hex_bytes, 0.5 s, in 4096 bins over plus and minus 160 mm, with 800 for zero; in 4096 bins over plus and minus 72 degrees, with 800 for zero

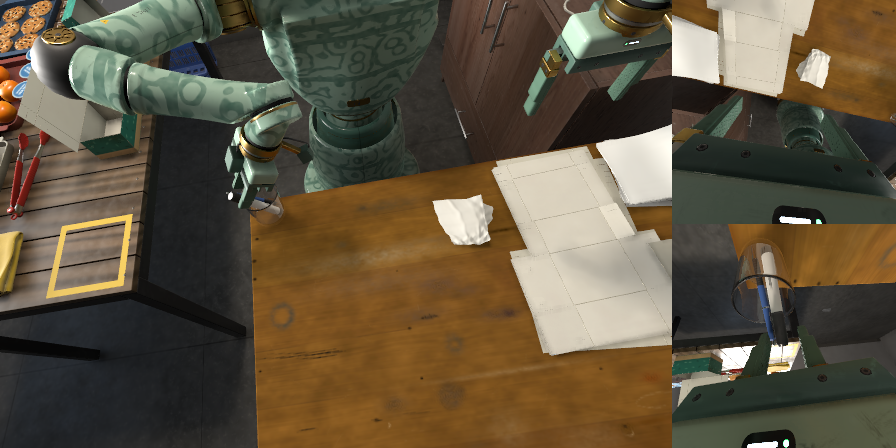R -248 578 346, -51 84 -20, 36 0 -93, 38. L 295 414 374, 0 100 0, -99 0 -14, 110. Camera 713, -10 90 42, 99 11 0

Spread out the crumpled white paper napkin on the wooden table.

7E4800783800800800A718178438AE8007FF80E209
